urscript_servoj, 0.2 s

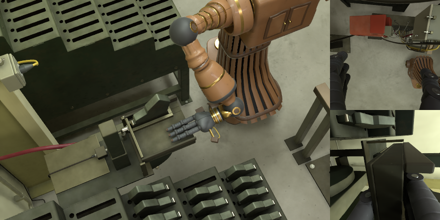R joints -28 134 119 56 -100 141, 453 -625 1120, 1 -97 -23, 2 -23 97, 30, tips 0 -9 154, 23 39 158, 0 39 158, -23 39 158. L joints 21 115 72 -70 108 -108, 362 685 1292, 17 0 -98, 0 -100 0, 126, tips 0 76 145, 23 -74 147, 0 -74 147, -23 -74 147. Torso joints 691. Camera 1061 -843 2698, -41 12 -90, 38 92 -5
servoj([-0.4951, 2.3410, 2.0707, 0.9806, -1.7399, 2.4553]) # right
rq_move(194) # right
set_thumb([0.000, -0.009, 0.154]) # right
set_index([0.023, 0.039, 0.158]) # right
set_middle([0.000, 0.039, 0.158]) # right
set_ring([-0.023, 0.039, 0.158]) # right
servoj([0.3686, 2.0040, 1.2509, -1.2169, 1.8860, -1.8772]) # left
rq_move(0) # left
set_thumb([0.000, 0.076, 0.145]) # left
set_index([0.023, -0.074, 0.147]) # left
set_middle([0.000, -0.074, 0.147]) # left
set_ring([-0.023, -0.074, 0.147]) # left
set_torso([0.691])

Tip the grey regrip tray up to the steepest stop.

servoj([-0.3671, 2.2940, 2.0589, 1.0565, -1.6838, 2.3242]) # right
rq_move(227) # right
set_thumb([0.000, 0.057, 0.107]) # right
set_index([0.023, -0.028, 0.138]) # right
set_middle([0.000, -0.028, 0.138]) # right
set_ring([-0.023, -0.028, 0.138]) # right
servoj([0.3878, 1.9849, 1.2512, -1.2389, 1.8972, -1.8794]) # left
set_torso([0.693])
